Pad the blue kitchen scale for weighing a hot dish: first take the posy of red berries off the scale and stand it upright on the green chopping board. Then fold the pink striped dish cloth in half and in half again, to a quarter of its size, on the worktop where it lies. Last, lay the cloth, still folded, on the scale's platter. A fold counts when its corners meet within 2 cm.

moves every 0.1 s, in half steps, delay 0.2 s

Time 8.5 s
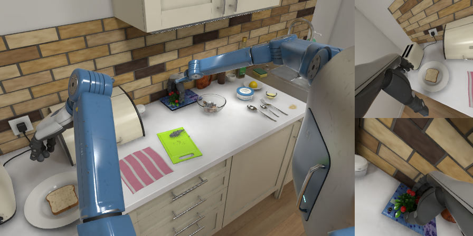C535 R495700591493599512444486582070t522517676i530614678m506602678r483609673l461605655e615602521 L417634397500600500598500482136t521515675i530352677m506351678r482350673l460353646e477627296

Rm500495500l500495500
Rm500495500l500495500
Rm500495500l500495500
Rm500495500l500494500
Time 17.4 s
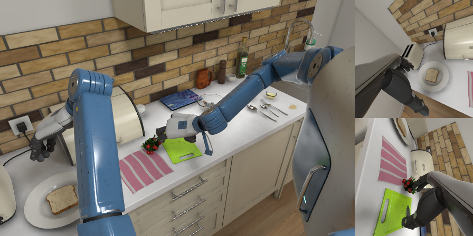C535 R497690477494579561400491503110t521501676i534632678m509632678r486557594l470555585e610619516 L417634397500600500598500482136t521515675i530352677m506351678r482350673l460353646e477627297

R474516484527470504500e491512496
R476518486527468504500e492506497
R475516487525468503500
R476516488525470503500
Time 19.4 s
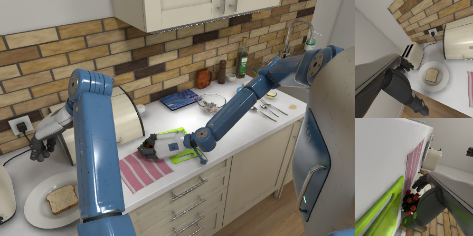C535 R470704485449541576417500444110t521501676i534632678m509632678r486557594l470555585e606626513 L417634397500600500598500482136t521515675i530352677m506351678r482350673l460353646e477627297

R500498503t500505500i500496500m500497500
R498500506t500507500i500494500m500495500
Rt500507500i500494500m500495500
Rt500506500i500494500m500495500
R501498498t500506500i500494500m500495500
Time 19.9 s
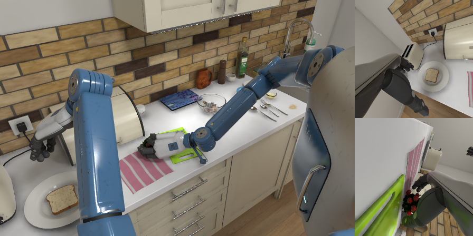C535 R469705485449541576417500444102t521505676i534628678m509629678r486557594l470555585e607625513 L417634397500600500598500482136t521515675i530352677m506351678r482350673l460353646e477627297

Rt500505500i500494500m500495500
Rt500505500i500494500m500495500
Rt500505500i500495500m500495500
Rt500505500i500495500m500495500
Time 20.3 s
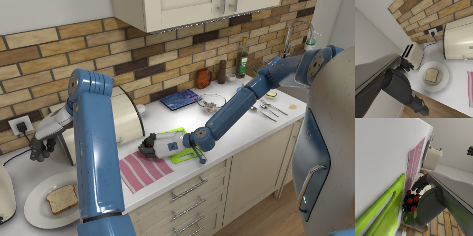C535 R469705486449541576417500444088t522513676i534620678m509623678r486557594l470555585e606625513 L417634397500600500598500482136t521515675i530352677m506351678r482350673l460353646e477627297

Rt500504500i500495500m500495500
Rt500504500i500495500m500495500
Rt500504500i500495500m500495500
Rt500504500i500495500m500495500
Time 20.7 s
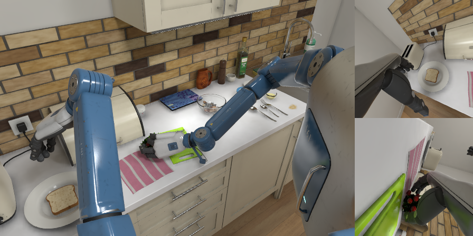C535 R469705486449541576417500444075t522518676i534614678m509616678r486557594l470555585e606625513 L417634397500600500598500482136t521515675i530352677m506351678r482350673l460353646e477627297

Rt500504500i500495500m500495500
Rt500504500i500495500m500495500
Rt500504500i500495500m500495500
Rt500498500i500495500m501500500
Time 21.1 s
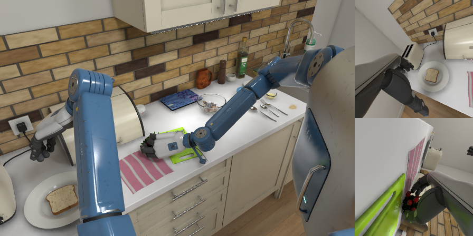C535 R469705486449541576417500444064t522523676i534607678m509610678r486557594l470555585e606625513 L417634397500600500598500482136t521515675i530352677m506351678r482350673l460353646e477627297

R502494497i500495500
R503482495i500495500
R503466495i500495500
R503458495i500495500
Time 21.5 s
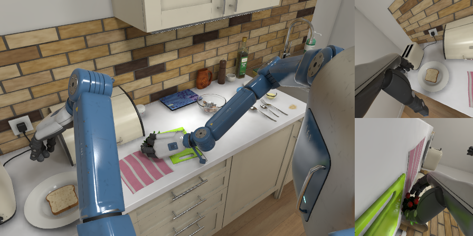C535 R469705486449541576417500444060t522523676i533601678m509608678r486557594l470555585e607625513 L417634397500600500598500482136t521515675i530352677m506351678r482350673l460353646e477627297

R506456495497500498500i500495500
R508454496490502493500i500495500
R508450496482502487500i500495500
R511446498475502483500i500495500
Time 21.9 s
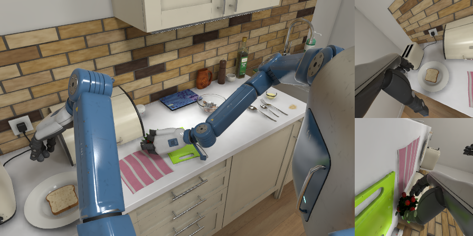C535 R470698485449542575417500444058t522522676i534594678m509608678r486557594l470555585e607621515 L417634397500600500598500482136t521515675i530352677m506351678r482350673l460353646e477627297

R512446496473502483500i500495500
R512452496478502487500i500495500
R508466496482502490500i500495500
R507482497i500495500
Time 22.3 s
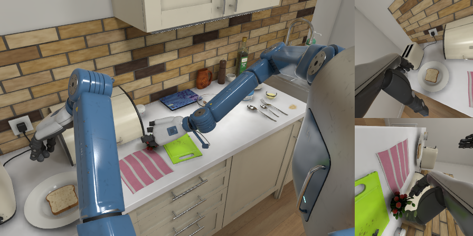C535 R472690485455557569417500445055t522522676i534588678m509608678r486557594l470555585e609610519 L417634397500600499598500482136t521515675i530352677m506351678r482350673l460353646e477627297

R502492497497500498500i500495500
Ri500495500
Ri500495500
R503498500i500494500
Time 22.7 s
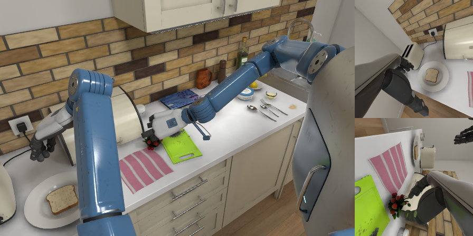C535 R473686484458564564416500445051t522522676i534581678m510608678r486557594l470555585e609604521 L417634397500600500598500482136t521515675i530352677m506351678r482350673l460353646e477627297

Rt500504500i500499499m499498499
Rt500510500i499498499m499495499r500500498l500500498
Rt500510499i499498499r500500496l500500497
Rt500509499i499497499m500496499r500500496l501500496
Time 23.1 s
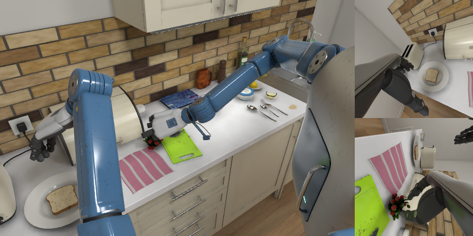C535 R473686484458564564416500445047t522523676i534575678m509608678r486557594l470555585e609604521 L417634397500600500598500482136t521515675i530352677m506351678r482350673l460353646e477627297

Rt499500501i501501501m500501501r500500502l500500502
Rt499501501i501500501m500498501l500500503
Rt500504501m500496501
Rt500504500i500519501m500494500
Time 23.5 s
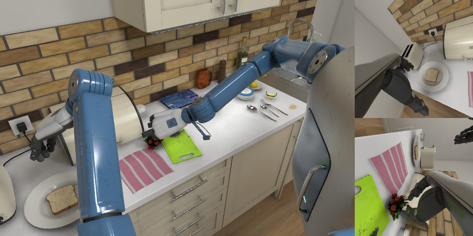C535 R473686484458564564416500445034t522533676i533574677m509603677r486557591l470555582e609604521 L417634397500600500598500482136t521515675i530352677m506351678r482350673l460353646e477627297

Rt500498500i501523501m500499500
Rt500493500i500524500m500505500
Rt500490500i499510499m500509500
Rt500489500i499513499m500510500
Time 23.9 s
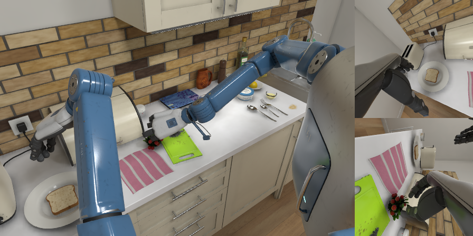C535 R473686484458564564416500445038t521535677i534590679m509599678r486557594l469556585e609604521 L417634397500600500598500482136t521515675i530352677m506351678r482350673l460353646e477627297

Rt500489500i500515500m500510500
Rt500489500i500515500m500510500
Rt500489500i500512500m500511500
Rt500489500i500511500m500511500
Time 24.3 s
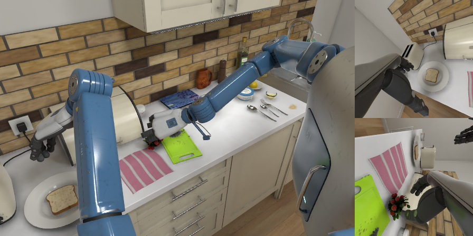C535 R473686484458564564416500445067t521522677i533609678m509611678r486557594l469556585e609604521 L417634397500600500598500482136t521515675i530352677m506351678r482350673l460353646e477627297

Rt500490500i500511500m500511500
R502500497502500501500t500501500i500499500m500499500
R503516500508502506500t500501500i500499500m500499500
R504534501516506509500t500497500i500502500m500502500e485546487
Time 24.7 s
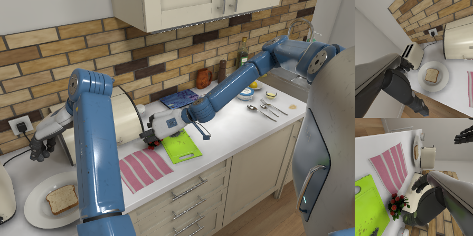C535 R473686484458564564416500445097t521508677i533626678m509626678r486557594l469556585e609604521 L417634397500600500598500482136t521515675i530352677m506351678r482350673l460353646e477627297

R506554502522510513500t500494500i500506500m500505500e481570479
R503562502526510516500
R504560505525508513500
R500546507521508512500
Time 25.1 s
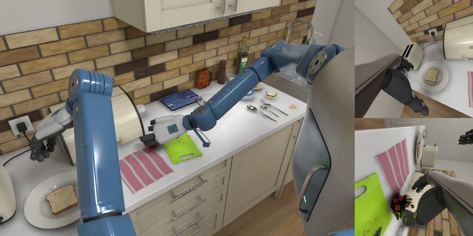C535 R473691485457556571414500448101t521505677i533628678m509627678r486557594l469556585e608611519 L417634397500600500598500482136t521515675i530352677m506351678r482350673l460353646e477627297

R495532514514504508500
R492526519
R490516525
R489514522
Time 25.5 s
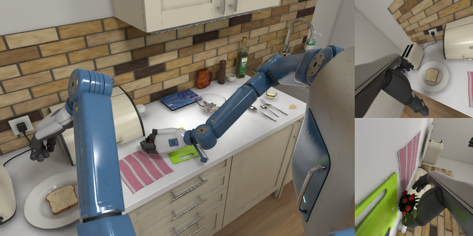C535 R473701488457543580412500453104t521504677i533629678m509629678r486557594l469556585e606624514 L417634397500600500598500482136t521515675i530352677m506351678r482350673l460353646e477627297

R494506513
hold
hold
hold
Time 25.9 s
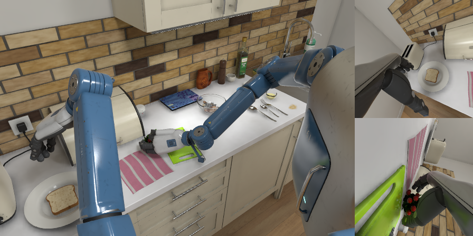C535 R471705492457542580412500453104t521504677i533629678m509629678r486557594l469556585e606625514 L417634397500600500598500482136t521515675i530352677m506351678r482350673l460353646e477627297

R502498497
hold
R499498504
R497496515
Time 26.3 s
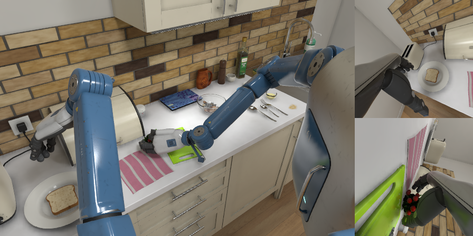C535 R471705492457542580412500453104t521504677i533629678m509629678r486557594l469556585e606625514 L417634397500600500598500482136t521515675i530352677m506351678r482350673l460353646e477627297

R496496517
hold
R500496500
hold
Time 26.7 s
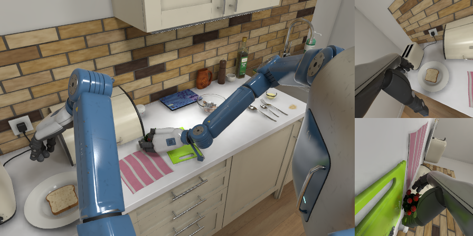C535 R470705495457542580412500453104t521504677i533629678m509629678r486557594l469556585e606624514 L417634397500600500598500482136t521515675i530352677m506351678r482350673l460353646e477627297

hold
Rt500501500i500499500m500498500
Rt500504500i500496500m500495500
hold
Rt500503500i500496500m500495500
Rt500503500i500496500m500495500
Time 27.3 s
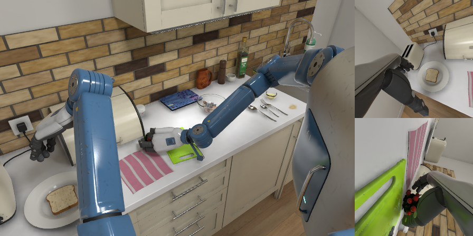C535 R470705495457542580412500453100t521505677i533628678m509626678r486557594l469556585e606624514 L417634397500600500598500482136t521515675i530352677m506351678r482350673l460353646e477627297

Rt500503500i500496500m500495500
Rt500503500i500496500m500495500
Rt500503500i500496500m500495500
Rt500503500i500496500m500495500
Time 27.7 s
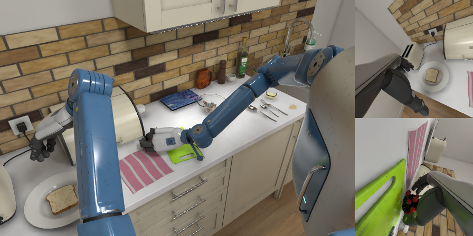C535 R470705495457542580412500453090t521509677i533622678m509620678r486557594l469556585e606624514 L417634397500600500598500482136t521515675i530352677m506351678r482350673l460353646e477627297

Rt500504500i500496500m500494500
Rt500504500i500495500m500494500
Rt500504500i500495500m500494500
Rt500504500i500495500m500494500
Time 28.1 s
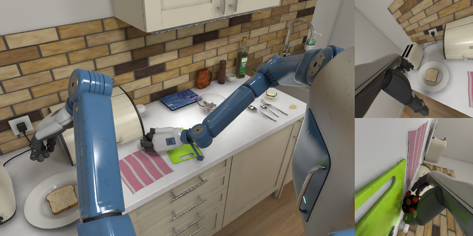C535 R470705495457542580412500453081t521513677i533617678m509613678r486557594l469556585e606624514 L417634397500600500598500482136t521515675i530352677m506351678r482350673l460353646e477627297

Rt500504500i500495500m500494500
Rt500499500i500499500m500494500
Rm500493499
Ri500501500m500493499
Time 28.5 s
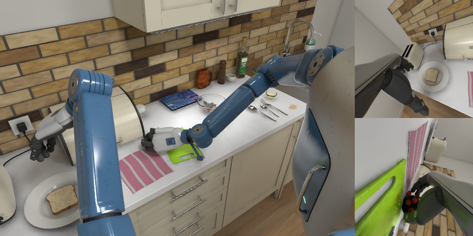C535 R470705495457542580412500453072t522516677i533612678m509607679r486557594l469556585e606624514 L417634397500600500598500482136t521515675i530352677m506351678r482350673l460353646e477627297

Rm500493499
Rt500503500i500499500m500499500
Rt500511499i500495499m500497498r500500498l501500498
Rt500519498i500492499m500493497r500500496l501501496
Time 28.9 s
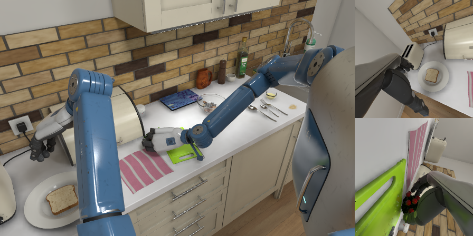C535 R470705495457542580412500453072t522513677i533612678m509601678r486557594l469556585e606624514 L417634397500600500598500482136t521515675i530352677m506351678r482350673l460353646e477627297

Rt501521498i500491499m500490497r500500496
Rt501518499m499489497r500500496l501501496
Rt501519498i499490499m499486496r500500496l501501497
Rr500501496l501501497
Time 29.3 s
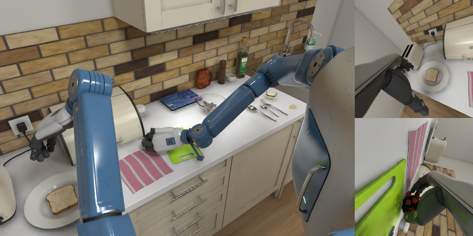C535 R470705495457542580412500453067t522518676i533609678m509602678r486557590l470556581e606624514 L417634397500600500598500482136t521515675i530352677m506351678r482350673l460353646e477627297

Rr500501496l500501497
hold
Rt501519498i500493499r500501496l500501497
hold
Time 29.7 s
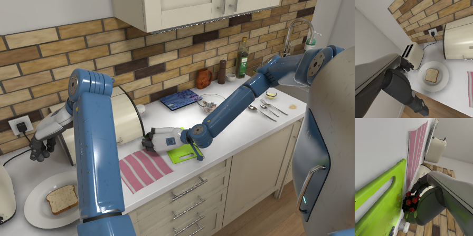C535 R470705495457542580412500453065t522518676i533607678m509602678r486558585l470558577e606624514 L417634397500600500598500482136t521515675i530352677m506351678r482350673l460353646e477627297

Rr499501497l500501497
R502488497
R505474493m499486496r499502498
R507460490498500499500
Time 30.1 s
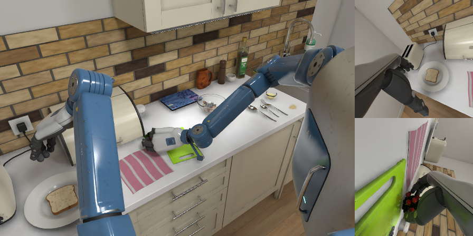C535 R470705495457542580412500453064t522518676i533606678m509602678r486559581l469559574e606624514 L417634397500600500598500482136t521515675i530352677m506351678r482350673l460353646e477627297

R510458490
R510458490491500496500
R512456489480502491500
R515450489472502485500
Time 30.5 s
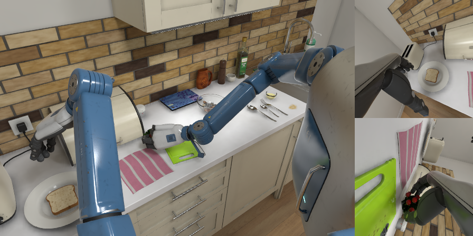C535 R471699494457543580412500453064t522519676i533606678m509602679r485560580l469559572e607620516 L417634397500600500598500482136t521515675i530352677m506351678r482350673l460353646e477627297

R518448488468500483500
R515452489470500484500
R514462490476500488500
R510476492483500493500
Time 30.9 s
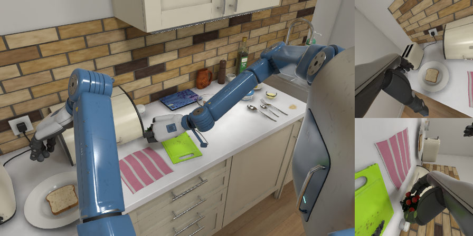C535 R474691492462559571412500453064t522519676i533606678m509602679r485560580l469559572e609609520 L417634397500600500598500482136t521515675i530352677m506351678r482350673l460353646e477627297

R505488496
hold
hold
Rt499518498m500485495r500501499
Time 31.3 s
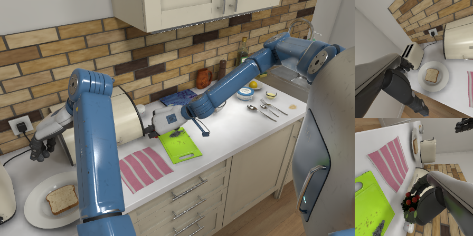C535 R476687490466569563412500453063t522519676i533605678m509602679r485560580l469559572e611601522 L417634397500600500598500482136t521515675i530352677m506351678r482350673l460353646e477627297

R504496498498500499500
R507492500492500497500
R510490502483500493500
R515488506474502489500
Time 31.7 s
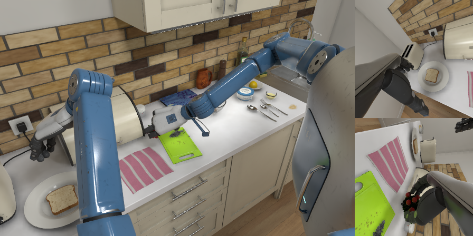C535 R476687490466570563412500453063t521519676i533605678m509602679r486561579l469559572e611601522 L417634397500600500598500482136t521515675i530352677m506351678r482350673l460353646e477627297

R518486505466502486500
R519484508462502485500
R520486509462502485500
R520486509462502485500
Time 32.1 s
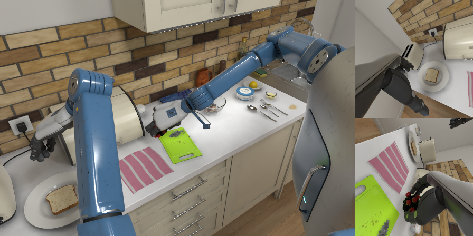C535 R479686491472581551411499454063t521519676i533604678m509602679r486561579l469559572e613594523 L417634397500600500598500482136t521515675i530352677m506351678r482350673l460353646e477627297

R520490509463502486500
R518490510466502486500
R516492509468502487500
R515494510468502487500
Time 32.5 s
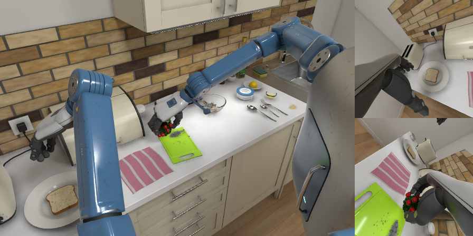C535 R483685491482594529411496455063t521519676i533604677m509602679r486561579l469559572e617585524 L417634397500600500598500482136t521515675i530352677m506351678r482350673l460353646e477627296

R516498511468502487500
R516500511468502487500
R516500511468500487500
R516502511466498486500t501518499i500497500m499484495
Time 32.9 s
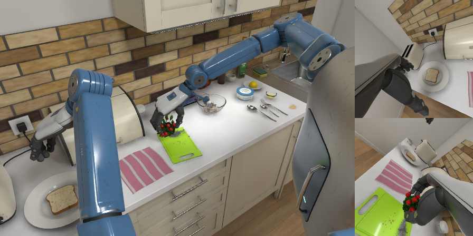C535 R487685492491599507410495457063t521519676i533604677m509602679r486561579l469559572e618582524 L417634397500600500598500482136t521515675i530352677m506351678r482350673l460353646e477627296

R516504511464498485500
R518506513463498484500
R518510513463498484500
R519512511463498484500
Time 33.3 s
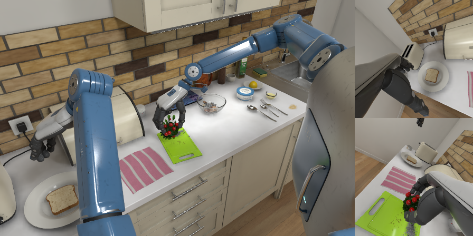C535 R490686494501599483410493457063t521519677i533604678m509602679r486561579l469559572e617584524 L417634397500600500598500482136t521515675i530352677m506351678r482350673l460353646e477627296

R519512511463496484500
R518512513463496484500
R519514511463496484500e455562491
R520518509463496484500e452562488
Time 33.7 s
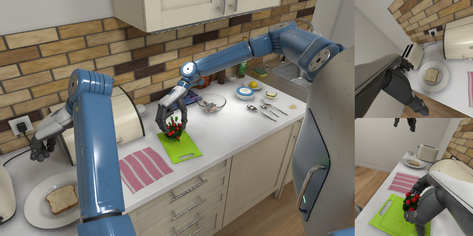C535 R494687495511590459410492457063t522519677i533605678m509602679r486561579l469559572e613591523 L417634397500600500598500482136t521515675i530352677m506351678r482350673l460353646e477627296

R519518508463496484500
R516520509463496484500
R515528506465496483500
R514534505470496484500
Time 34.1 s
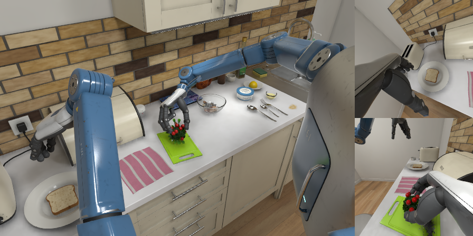C535 R497689497521575437410489458063t522519677i533605678m509602679r486561579l469559572e606602522 L417634397500600500598500482136t521515675i530352677m506351678r482350673l460353646e477627296

R510540500476496486500
R507538497481496489500e444576465
R505526493e460556474
hold
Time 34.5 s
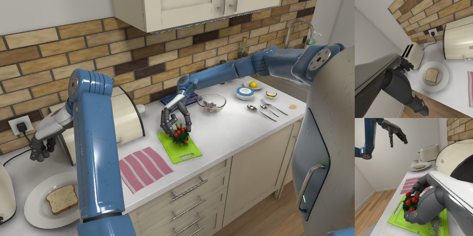C535 R500695498528557423410488458063t522519677i533605678m509602679r486561579l469559572e596615517 L417634397500600500598500482136t521515675i530352677m506351678r482350673l460353646e477627296

hold
R503500495
R502506497501500498500
R501514498498500499500e477530484
